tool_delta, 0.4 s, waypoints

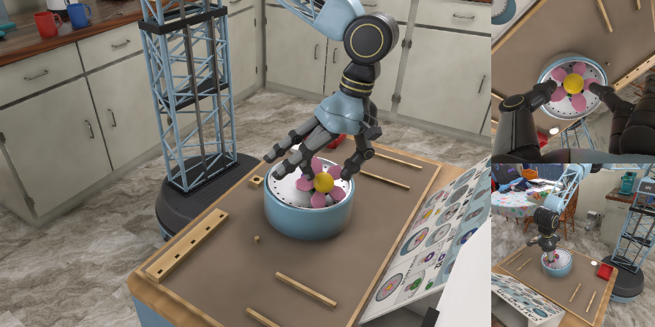R 153 505 677, -21 98 -8, -95 -22 -23, 59, tips 0 -42 176, 30 124 157, 0 40 178, -30 124 157. Camera 666, -2 58 82, 100 4 0

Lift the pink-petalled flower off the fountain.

R500500511500500499501t500500500i500500500r500500500
